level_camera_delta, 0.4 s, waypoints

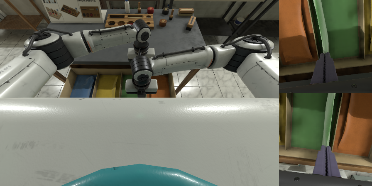R 11 491 185, 2 100 0, 100 -2 0, 3. L 11 490 365, 2 100 0, -100 2 1, 2. Base. Head 0 66. Camera 1257, 0 91 41, 100 0 0

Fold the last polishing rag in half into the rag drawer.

R478520499500500496502 L478521500500500495499 B500500500
